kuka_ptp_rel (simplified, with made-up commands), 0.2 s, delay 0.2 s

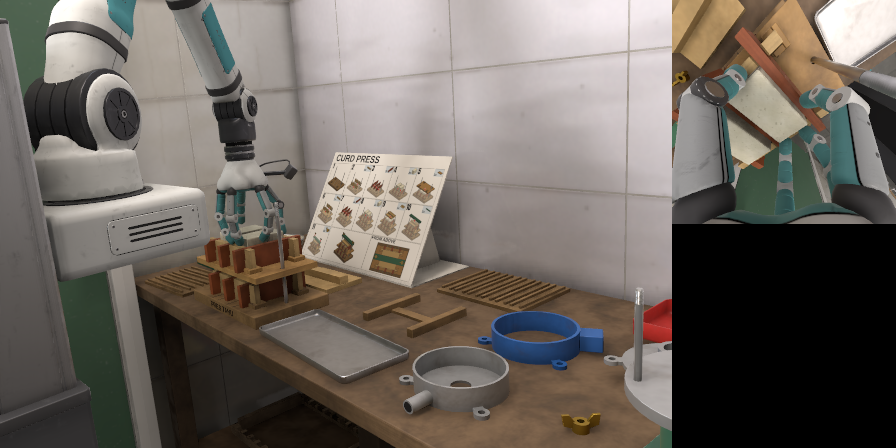R joints -29 22 125 -1 36 -141, 417 193 162, -4 -4 -100, -99 16 4, 76, tips 0 -76 149, 41 -13 147, 15 26 151, -17 27 152, -112 -36 129. Torso joints 754. Base. Camera -241 -822 423, 65 73 -21, 73 -67 -9

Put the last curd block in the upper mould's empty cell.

PTP_REL {A1 -0.03, A2 0.16, A3 -0.07, A4 0.00, A5 -0.08, A6 0.03}
GRIP(92.7)
SET_thumb({thumb_x 0.0, thumb_y -6.0, thumb_z -1.1})
SET_middle({middle_x 2.4, middle_y 3.7, middle_z 0.5})
SET_ring({ring_x -2.9, ring_y 2.0, ring_z -0.6})
